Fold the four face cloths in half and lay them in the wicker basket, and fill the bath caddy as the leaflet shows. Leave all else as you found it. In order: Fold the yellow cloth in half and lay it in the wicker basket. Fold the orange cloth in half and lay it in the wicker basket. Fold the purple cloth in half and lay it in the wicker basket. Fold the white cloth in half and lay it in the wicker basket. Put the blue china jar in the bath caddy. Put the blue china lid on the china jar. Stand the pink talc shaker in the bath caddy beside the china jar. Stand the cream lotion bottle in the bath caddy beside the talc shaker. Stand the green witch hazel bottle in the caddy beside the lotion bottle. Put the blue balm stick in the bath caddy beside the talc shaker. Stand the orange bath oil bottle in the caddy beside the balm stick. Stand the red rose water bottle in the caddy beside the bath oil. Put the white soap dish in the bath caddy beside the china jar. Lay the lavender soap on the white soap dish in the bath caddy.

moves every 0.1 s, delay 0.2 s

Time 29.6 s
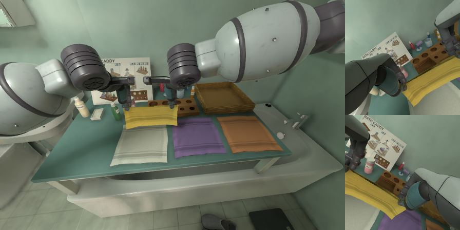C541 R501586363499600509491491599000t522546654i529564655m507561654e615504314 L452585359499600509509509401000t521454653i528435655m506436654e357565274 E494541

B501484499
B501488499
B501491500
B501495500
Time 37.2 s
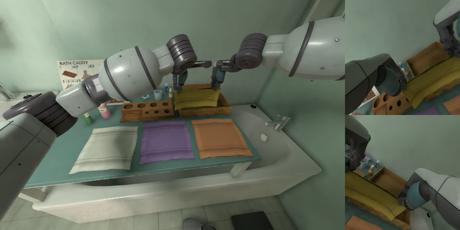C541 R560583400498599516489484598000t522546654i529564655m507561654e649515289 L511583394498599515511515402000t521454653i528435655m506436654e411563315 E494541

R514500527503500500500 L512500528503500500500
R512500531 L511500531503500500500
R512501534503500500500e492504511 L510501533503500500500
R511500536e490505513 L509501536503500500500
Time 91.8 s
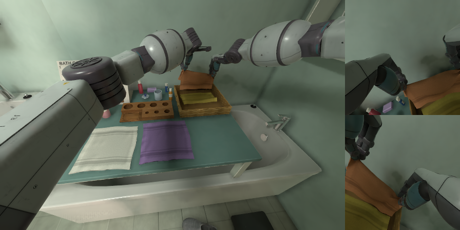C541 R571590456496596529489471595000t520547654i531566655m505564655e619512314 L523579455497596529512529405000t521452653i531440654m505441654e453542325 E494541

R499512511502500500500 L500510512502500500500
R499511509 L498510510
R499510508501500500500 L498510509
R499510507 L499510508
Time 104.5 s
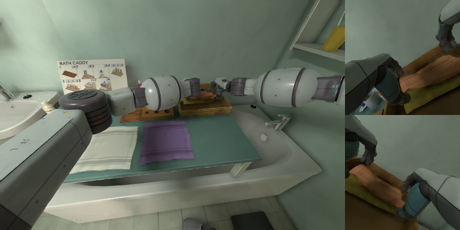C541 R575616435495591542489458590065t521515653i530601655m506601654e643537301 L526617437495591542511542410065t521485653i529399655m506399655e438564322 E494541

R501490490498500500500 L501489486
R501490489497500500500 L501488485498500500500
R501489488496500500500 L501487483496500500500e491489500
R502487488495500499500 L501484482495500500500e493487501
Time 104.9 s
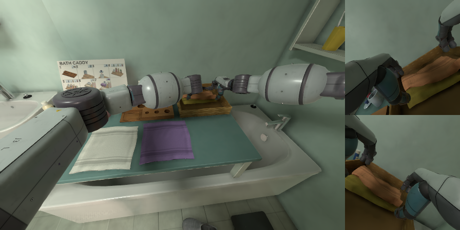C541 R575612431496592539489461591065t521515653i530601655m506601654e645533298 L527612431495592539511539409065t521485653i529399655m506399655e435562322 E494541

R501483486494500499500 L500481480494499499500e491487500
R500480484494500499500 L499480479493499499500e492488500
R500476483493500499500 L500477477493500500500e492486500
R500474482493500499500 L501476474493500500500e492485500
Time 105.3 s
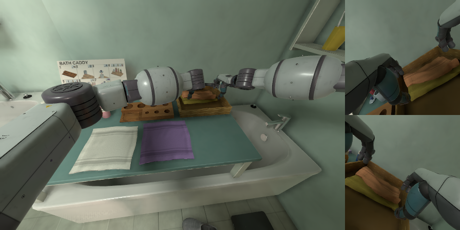C541 R576607426496594533489467594065t521515653i530601655m506601654e646526295 L527606423496594534511534407065t521485653i529399655m506399655e431558322 E494541

R500471480493500499500 L501474471493500499500e492485500
R500472480493500500500 L500473472493500499500e490484499
R500481487 L499481482e495489500
L500494493
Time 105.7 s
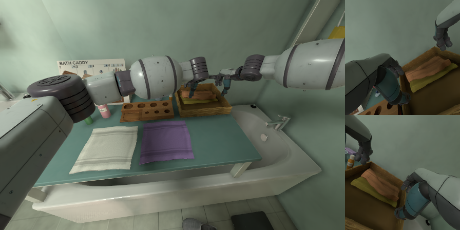C541 R576596417498597525489475596065t521515653i530601655m506601654e648517291 L527596412497597525512525404065t521485653i529399655m506399655e427552322 E494541

hold
hold
hold
hold
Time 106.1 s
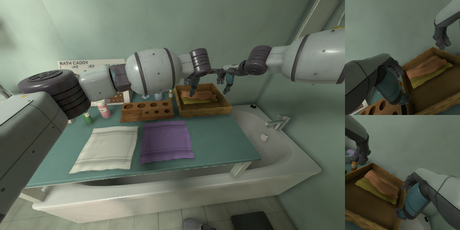C541 R576591414497598521489479597065t521515653i530601655m506601654e649514289 L527591407498598521512522403065t521485653i529399655m506399655e425549322 E494541

R500498499 L500498499
L500499499
R500500500
L500500500
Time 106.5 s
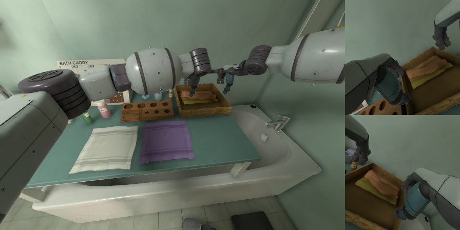C541 R576591414497598521489479597065t521515653i530601655m506601654e649514289 L527591407498598521512521403065t521485653i529399655m506399655e426549322 E494541

hold
hold
R500500504t500504500i500497500m500497500 L499500506t500494500i500503500m500504500
R500500509t500505500i500495500m500495500 L498501514t500493500i500505500m500505500
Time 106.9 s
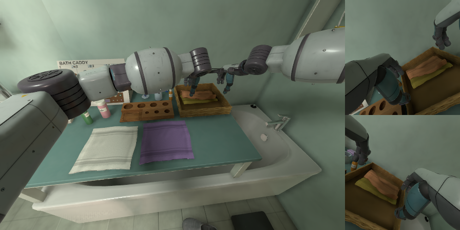C541 R576591414497598521489479597065t521515653i530601655m506601654e649514288 L527591407498598521512521403065t521485653i529399655m506399655e425549322 E494541

R499502515t500505500m500495500 L498503521t500493500m500505500
R499504519501500500500t500504500i500495500m500495500 L498504525t500496500i500505500m500505500
R499504519t500504500i500495500m500495500 L498504527501500500500t500497500i500505500m500505500e510499502
R498504517501500500500t500504500i500495500m500495500 L497505527502500500500t500497500i500505500m500505500e510500502
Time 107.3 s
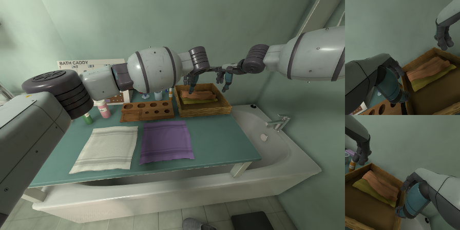C541 R576592418497598521488479597056t521520653i530596655m506596654e647514291 L527592413497598521512521403054t522478653i529404655m506404655e427550322 E494541

R498505516502500500500t500504500i500495500m500495500 L497505524t500497500i500505500m500505500e508502501
R499507516t500504500i500495500m500495500 L496506522502500500500t500496500i500505500m500505500e507502501
R499508516t500504500i500495500m500495500 L497508521t500496500i500505500m500505500
R498508516501500500500t500505500i500495500m500495500 L498510520t500496500i500505500m500506500
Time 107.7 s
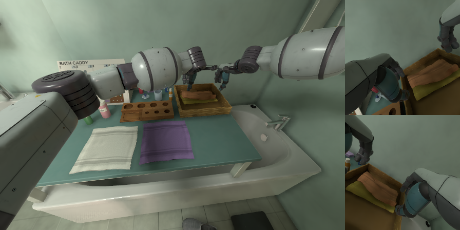C541 R575594426497597523488477597046t522524653i529590655m506590654e643514296 L525594424497598522512522403044t522475653i529410655m506411655e432550323 E494541

R499507516502500500500t500505500i500495500m500495500 L499509519502500500500t500496500i500505500m500506500
R500507514t500505500i500495500m500495500 L499508518t500496500i500505500m500506500
R500507512t500505500i500495500m500495500 L499509517t500496500i500506500m500506500
R499507511501500500500t500505500i500495500m500495500 L500510516t499496500i500506500m499506500
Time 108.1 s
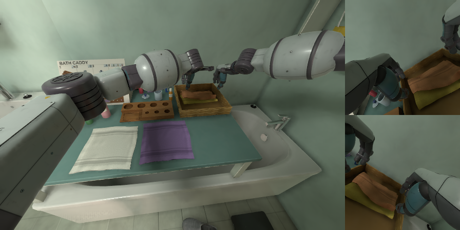C541 R575597433497597524488476596034t522529654i529584655m506584654e638516301 L524597433497597523512524404033t522470653i529416655m506418655e436552323 E494541

R499509510502500500500t500505500i500495500m500495500 L499510515502500500500t499495500i501506500m499506500
R499510510t500505500i500495500m500495500 L498510514t500495500i501506500m500506500
R498511509t499505500i500495500m500495500 L499511513t500495500i500506500m500506500e508503500
R498512509t499505500i500494500m500495500 L499512513t500495500i500506500e509501500
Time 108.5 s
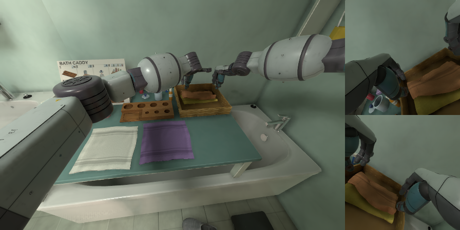C541 R574601437497597525488475596022t522535654i529578655m506578655e635518304 L524602440497597525512525404021t521465653i530423655m505425655e441554324 E494541

R500515508t500506500i500494500m500495500 L499513513t500495500e511505500
R500515508t500506500 L499513512t500495500e511507500
R500516507t500502500i500499500m500499500 L500514510t500495500
R500515506t500507498i500496498m500497499 L500513510t500498499i500502499m500501499
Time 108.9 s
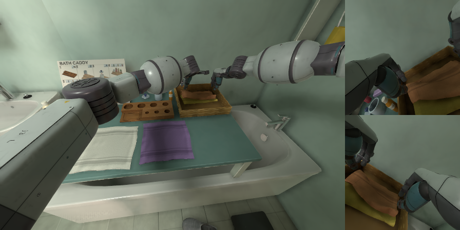C541 R574606441497597526488474596010t521541654i529571655m506572655e632520308 L523607445497597525512525404010t521459653i530429655m506430655e445556324 E494541

R501514504t500502500i501500500m500499500 L501513507t500494498i500504498m500502499
R500514502 L502512505t500498500i499500500m501500500
R500512501i500502501 L500512504i500498501m500499501
R499511500 L499510504m500499500
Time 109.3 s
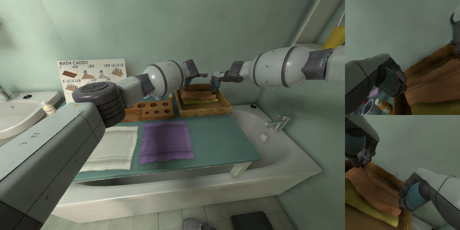C541 R574612443497597526488474596002t522546653i530568654m506569654e630524310 L524612449497597525512525404004t522455653i530432654m506431654e450559324 E494541

R499510499 L499509503
R500510497 L499509502
R501510497 L499509501
R502509497 L500508501
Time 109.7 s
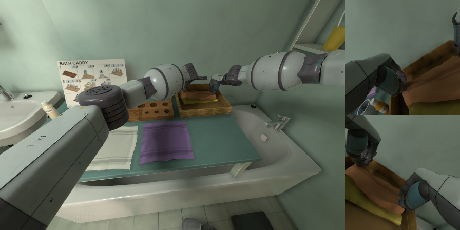C541 R574617443497597526488474596004t521545654i530570655m506570655e629527311 L523617450497597525512525404004t522454653i530430655m506430654e452561323 E494541

R501508497 L500508502
R500508496 L500508502
R500507495 L500507501
R500506494 L500506501
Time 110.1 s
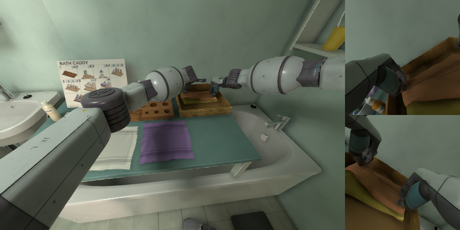C541 R574621442497597526488474596004t521545654i530570655m506570655e630529311 L523620451497597525512525404004t522454653i530430655m506430654e453563323 E494541

R501504494 L499505501
R501503496 L499504500
R501501498 Lt499502501
Lt499503501
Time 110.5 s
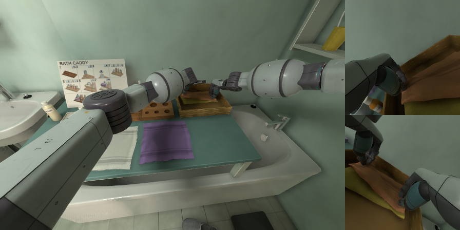C541 R574623439497597526488474596004t522546654i530570655m506570655e632531310 L523623451497597525512525404002t522453653i530430655m506430654e454565323 E494541

hold
Rt500500499 Lt499504501
hold
Lt498504501
R500501501t499499500 Lt498505501
R500502501
hold
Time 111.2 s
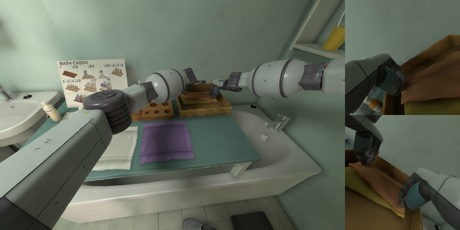C541 R574623439497597526488474596003t522546653i530570655m506570655e632531309 L523623451497597525512525404003t522453653i530430655m506430654e454565323 E494541

Lt499504500
Rt500499501
hold
R500499500t500495501i500504500m500505500 L500500500t499507501i500497500m500496501
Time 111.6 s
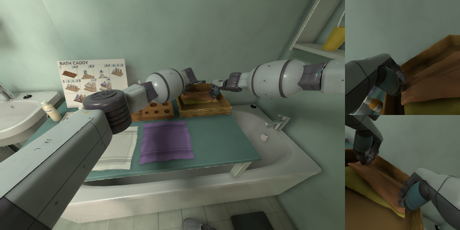C541 R574624439497597526488474596004t521546653i530570655m506570655e632531310 L523623451497597525512525404004t521454653i530430655m506430654e454565323 E494541

R499496500t500490501i500508500m500508500 L500498500t499511501i500493500m500493501e499495501
R499491499t500485500i500510500m500511500 L500493500t499516500i500490500m500490500
R499487498t500482499i500511500m500511500 L500488498t500519500i500489500m500489500
R499483497t500487499i500511500m500511500 L500486496500501500500t500520499i500489500m500489500
R498481497t500491500i500512500m500511500 L501485495t501517499i500489500m500489500
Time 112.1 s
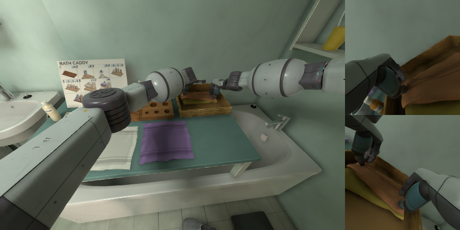C541 R574622439497597526488474596019t521538654i530577655m506577654e632530309 L523621451497597525512526404018t520462653i530424655m506424655e454563323 E494541

R498481496t500493500i500512500m500511500 L501483494t501507500i500489500m500489500
R498480494499500501500m500508500e505490494 L502481493499500500500t501500501i500491500m500491500
R499479492498500501500t500496500e505487493 L501478487498500500500
R500475489497500500500e505483492 L502475478497500500500
